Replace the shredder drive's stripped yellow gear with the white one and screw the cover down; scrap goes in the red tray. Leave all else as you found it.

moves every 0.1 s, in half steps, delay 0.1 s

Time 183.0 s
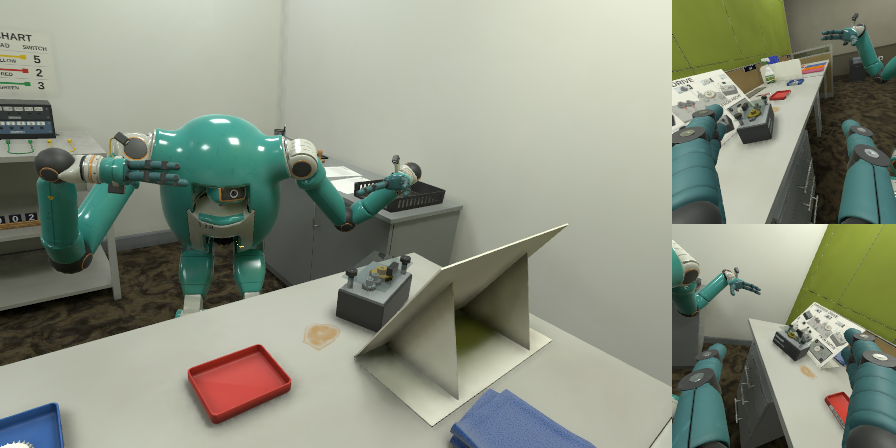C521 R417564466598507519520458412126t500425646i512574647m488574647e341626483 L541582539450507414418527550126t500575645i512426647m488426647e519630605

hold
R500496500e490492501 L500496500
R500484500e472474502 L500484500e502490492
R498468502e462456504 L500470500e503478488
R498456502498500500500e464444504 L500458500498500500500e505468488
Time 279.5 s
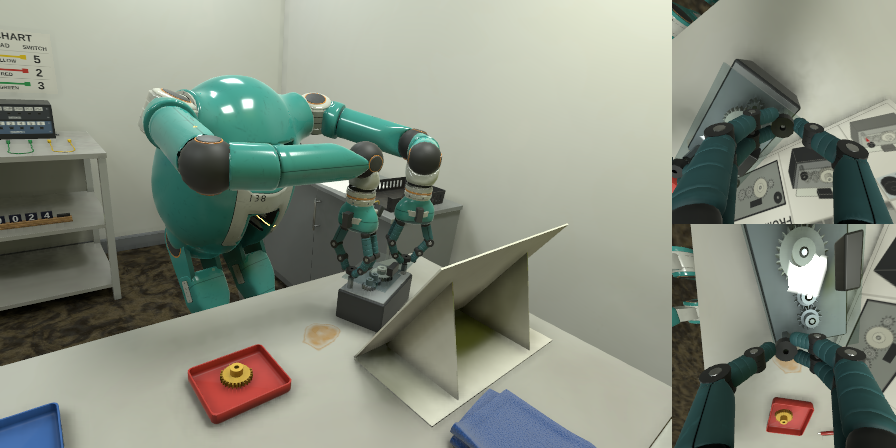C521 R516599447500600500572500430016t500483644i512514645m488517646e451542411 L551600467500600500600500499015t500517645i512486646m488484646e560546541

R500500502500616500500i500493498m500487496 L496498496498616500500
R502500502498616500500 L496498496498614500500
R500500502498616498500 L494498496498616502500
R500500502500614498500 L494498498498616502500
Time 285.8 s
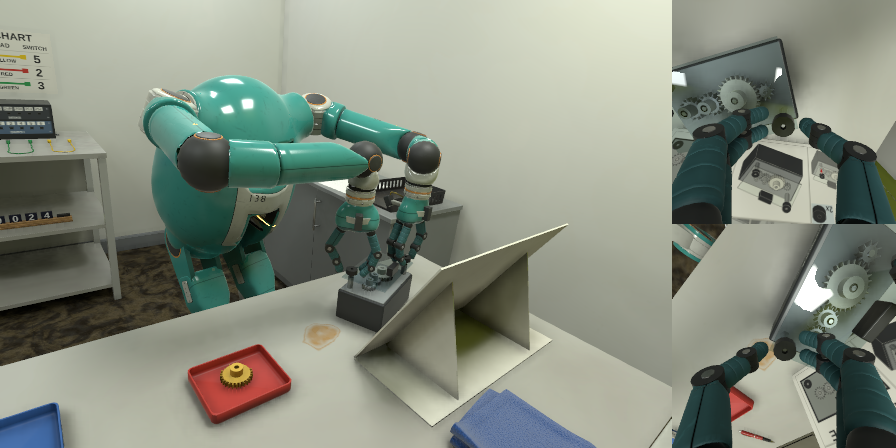C521 R516599447500600500599500511034t500474645i512524647m488525647e451540411 L550599467500600500564500576034t500526645i512475647m488475647e559548541

R502502500502476500500 L500500500500476500500
R500502500 L500500500500496500500
hold
Rt500504500i500496500m500496500 Lt500496500i500505500m500505500
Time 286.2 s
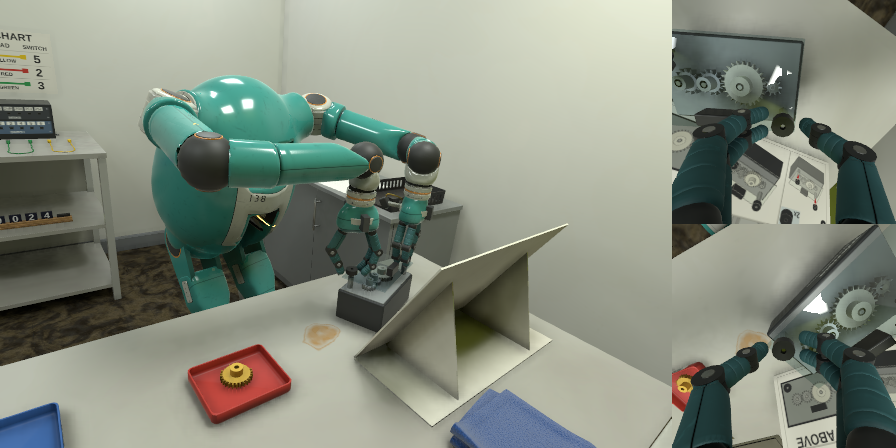C521 R516599447500600501595500531034t500474645i512524647m488525647e451540411 L550599467500600500548500588034t500526645i512475647m488475647e559549541

R500500500498504500500t500512500i500488500m500488500 L500500500500504500500t500488500i500512500m500513500
R500500500498508500500t500512500m500488500 L500500500500508500500t500488500i500512500
R498500500500512500500t500503499i500498499m500497499 L500500500500510500500t500496499i500504499m500504499
R500500500500520500500t500505497i500498498m500497498 L500500500500520500500t500493496i500505497m500505497
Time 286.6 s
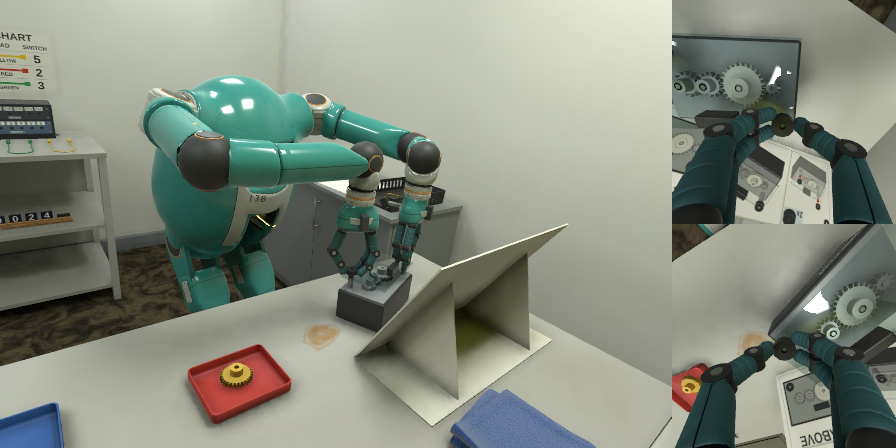C521 R516599447500600500596500527018t500481646i512515647m488517647e451540411 L550599467500600500551500586018t500519646i512484647m488483648e559549541

R500500502500556500500t500511495i500494497m500492496 L502500500500556500500t500487493i500508495m500509495
R500498502498594500500 L502500498498594500500t500486494i500509496m500510496
R500498504498612498500t500511496i500493498m500491497 L500498498498612500500t500486495i500509497m500511496
R500498504500616498500t500512496i500492498m500490497 L500498498498616500500
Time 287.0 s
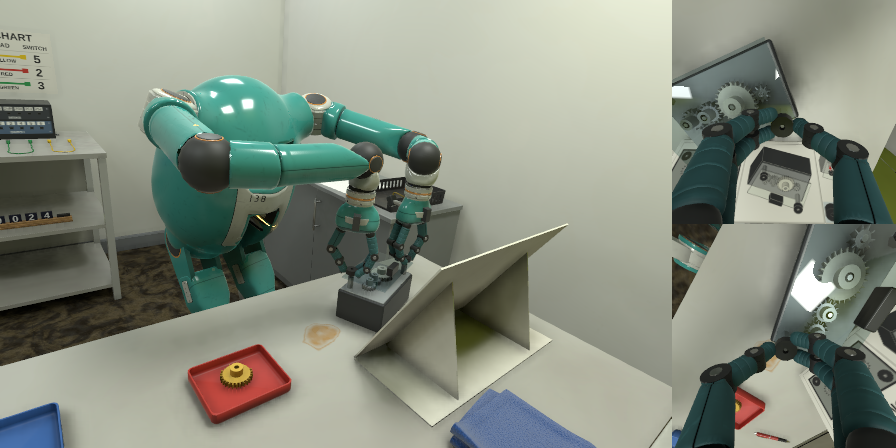C521 R516599447499600499597501477016t500483645i512515645m488517646e451541411 L551600467500600500586500551015t500517644i512485645m488484646e559548541

R500498502500616498500t500513495i500491497m500489496 L500498496498616500500
R500498502500616500500t500512495 L498498496498616500500
R500498502500616500500t500512495i500490496m500487496 L498498498498616502500
R500498502500618500500 L496498498498618502500
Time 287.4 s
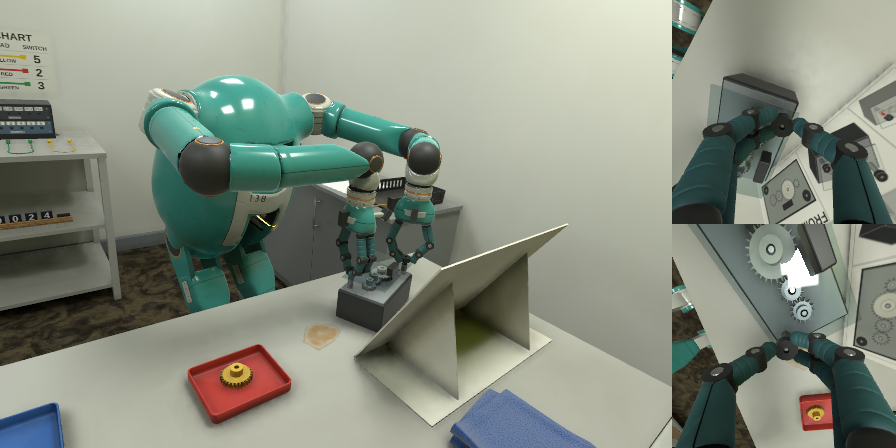C521 R516599447499600500545500411015t500484645i512515646m488517646e451542411 L551600467501600500594499467015t500517645i512485646m488484646e560546541

R500498502500616498500 L496498498498616500500
R500498502498616498500 L496498498498616500500
R500498502500614500500 L494498498498616500500
R500498502500616500500 L494498498498618502500
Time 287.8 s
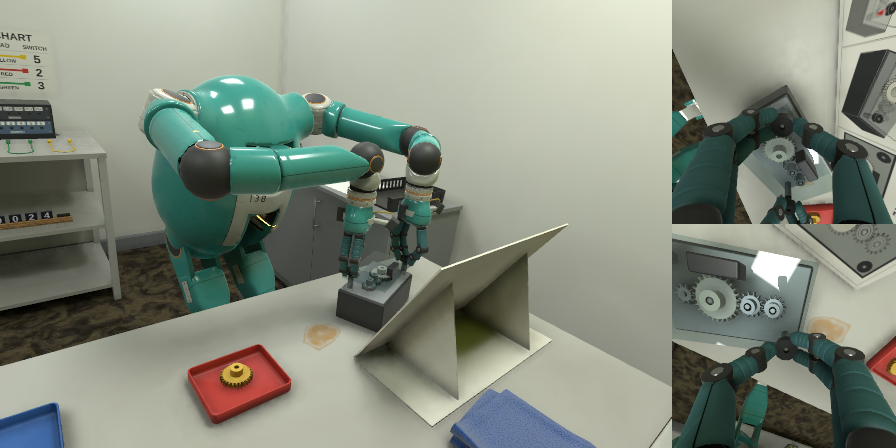C521 R517599447500600500461500408015t500484645i512515646m488517646e451544411 L551600467500600500536500407015t500517645i512485646m488484646e560544541

R500498502500616500500 L494498500498616502500
R500498504500616498500 L494498500498616500500
R498498504500616498500 L494498502498616500500
R498498504500614500500 L494498502498616500500
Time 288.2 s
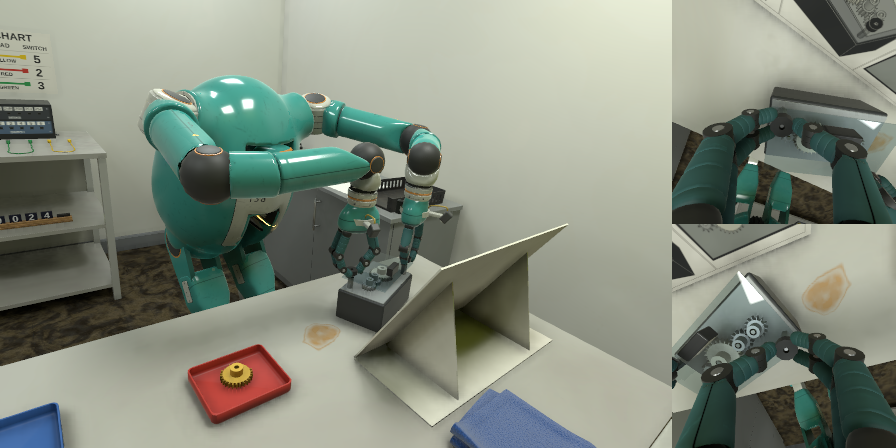C521 R517599446500600500404500471015t500484645i512515646m488517646e451546411 L550600466500600500451500413015t500517645i512485646m488484646e560543540

R500498504500614500500 L494498502498616502500
R500498504500616498500 L496498504498618502500
R498498504500616498500 L496498504498618500500
R498498504500616500500 L498498504498616500500
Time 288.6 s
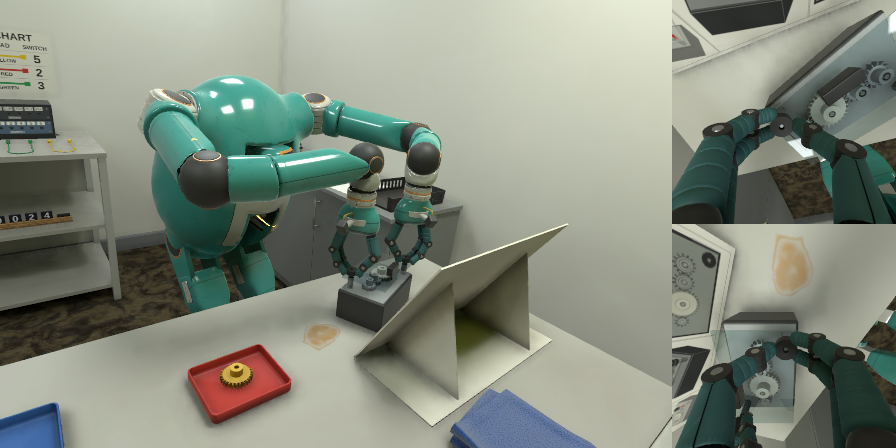C521 R517599446501600500416500554015t500484645i512515646m488516646e451548412 L550600467500600500402500482015t500516645i512485646m488484646e560542541

R500498504498616500500 L498498504500614500500
R500498504498616498500 L500498504500616500500
R500498504500616498500e500506502 L500498504498616500500
R500498504500616498500i500490496m500490496 L500498502498616502500
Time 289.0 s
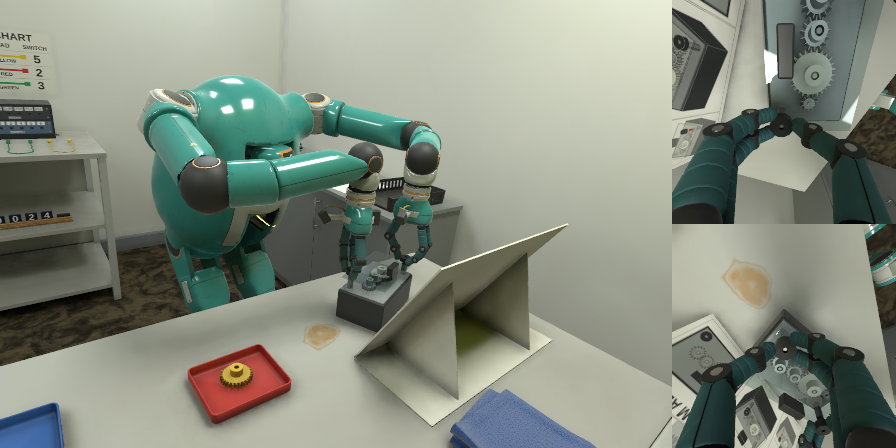C521 R516599446500600500498500600015t500483645i512514645m488516646e450550412 L550600467500600500429500571015t500516645i512485646m488483646e560541541

R500498504500616500500 L502498502500616502500
R500498504500608500500 L502496502500610500500
R500498504500568498500 L500496500498568500500
L500498500498524500500
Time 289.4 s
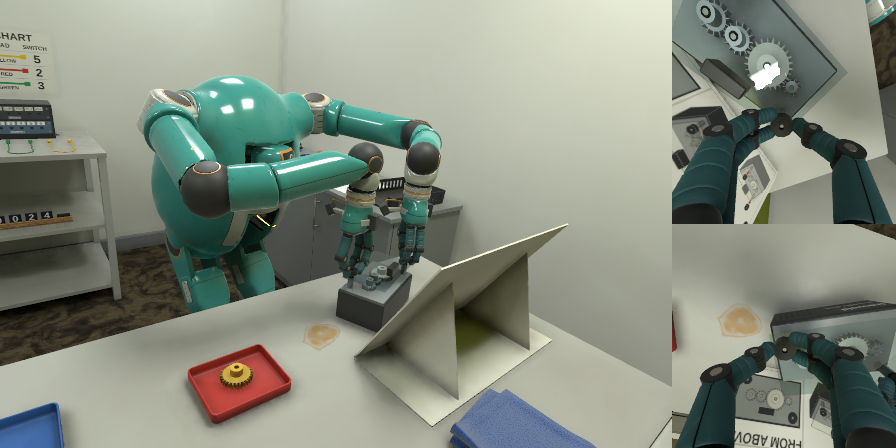C521 R516599446500600500562500578015t500483645i512513645m488515646e451552413 L550600468500600501491499600015t500516645i512485646m488483646e560540541

R500498502 L500498500500504500500t500489496i500507498m500509497
Lt500491497i500505499m500508498
Rt500511496i500494498m500493498 Lt500493497i500504499m500506498
R500498502500496500500t500504499i500498499m500498499 L500498500500496500500t500497499i500502499m500502499
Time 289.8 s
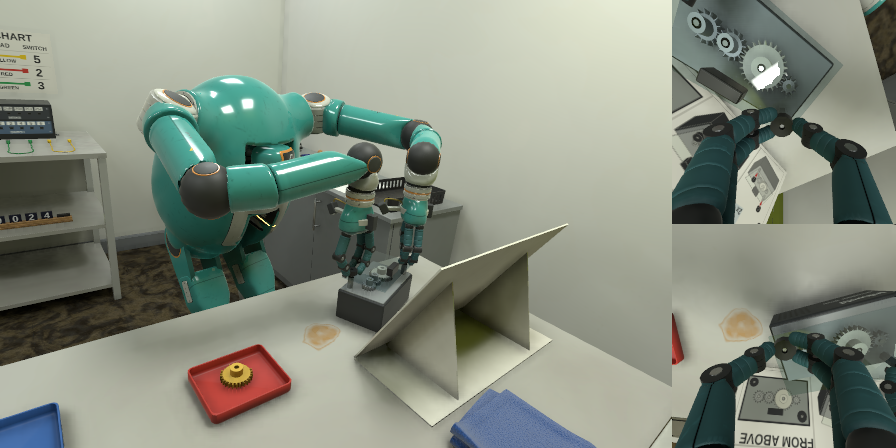C521 R516599446500600500566500575015t500483645i512513645m488515646e450553413 L550600468500600500496500600016t500517645i512485646m488483646e561540541

R500498502500492500500t500499500i500501500m500501500 L500498500500492500500t500501500i500499500m500499500
R500498502500486500500t500498500i500502500m500502500 L500498500500488500500t500502500i500498500m500498500
R500498500500476500500t500497500i500503500m500503500 L500498500500476500500t500503500i500497500m500497500
R500498500500440502500t500497500i500504500m500504500 L498498500500440500500t500503500i500496500m500496500
